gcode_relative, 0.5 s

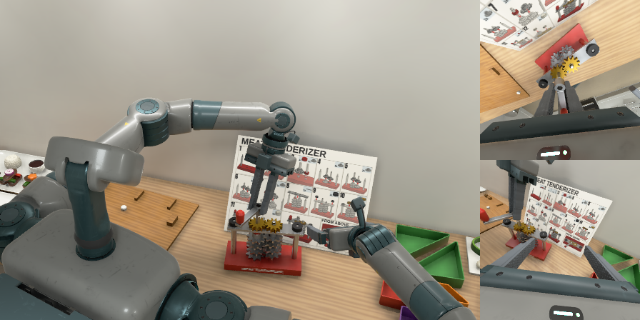R 608 -273 228, 65 53 -54, 63 -78 0, 128. L 604 -50 204, -34 4 -94, -10 -100 0, 26. Base. Camera -460 -565 1169, 73 39 -57, 49 -87 2

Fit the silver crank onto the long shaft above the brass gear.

T2 G91 G1 X-0.2 Y-0.5 Z-4.2 A0.0 B0.0 C0.0 S0.0
